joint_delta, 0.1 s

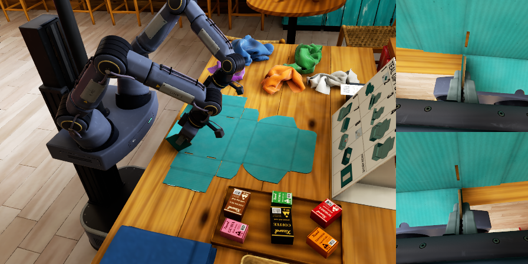R joints -15 47 -6 83 -7 88 18, 409 -120 60, -57 -1 -82, 1 -100 0, 2. L joints -7 46 6 84 -12 89 24, 405 130 61, -58 -1 -81, 1 -100 0, 2. Torso joints 430. Base. Camera 842 -902 808, -33 71 -63, 93 35 -9

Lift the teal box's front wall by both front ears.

R501502500502501500500524 L500500499508498487502524 B500500500
